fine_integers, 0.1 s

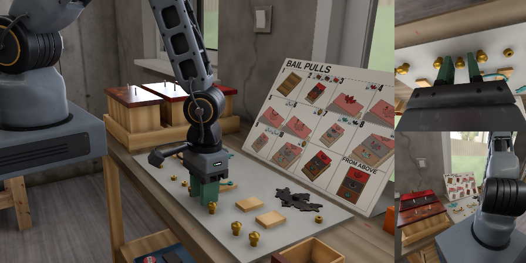R 302 -303 30, 0 0 -100, 13 99 0, 28. Base. Camera -81 -795 376, 56 76 -32, 80 -60 0
30217,-30339,2965,-2023,-31349,-30,2840,0,0,0

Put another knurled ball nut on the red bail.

30243,-30323,2953,-2019,-31327,18,40,-2,0,2
